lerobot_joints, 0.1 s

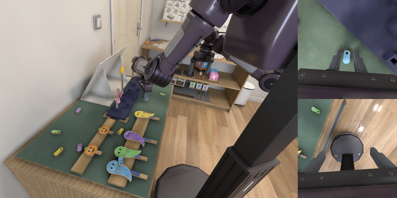R joints 0 1 -32 114 1 -114 32, 374 -36 1040, 0 0 -100, 0 -100 0, 110. L joints 15 20 -14 65 -58 -63 159, 467 258 824, 0 0 -100, 100 8 0, 28. Torso joints 922. Base. Camera -296 553 1383, 75 -33 -57, -33 -94 11
{"right_j1.pos": -0.2, "right_j2.pos": 0.6, "right_j3.pos": -32.3, "right_j4.pos": 114.3, "right_j5.pos": 0.7, "right_j6.pos": -113.8, "right_j7.pos": 31.6, "right_grip.pos": 100, "left_j1.pos": 14.8, "left_j2.pos": 20.4, "left_j3.pos": -14.2, "left_j4.pos": 64.8, "left_j5.pos": -57.7, "left_j6.pos": -62.8, "left_j7.pos": 159.0, "left_grip.pos": 26, "t1.pos": 921.6, "forward.pos": 0.0, "left.pos": 0.0, "turn_left.pos": 0.0}

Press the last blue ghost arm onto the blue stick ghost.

{"right_j1.pos": -0.2, "right_j2.pos": 0.6, "right_j3.pos": -32.3, "right_j4.pos": 114.4, "right_j5.pos": 0.7, "right_j6.pos": -113.9, "right_j7.pos": 31.6, "right_grip.pos": 100, "left_j1.pos": 14.0, "left_j2.pos": 19.8, "left_j3.pos": -13.5, "left_j4.pos": 64.4, "left_j5.pos": -55.0, "left_j6.pos": -63.0, "left_j7.pos": 156.0, "left_grip.pos": 26, "t1.pos": 921.2, "forward.pos": 0.1, "left.pos": 0.1, "turn_left.pos": 0.0}
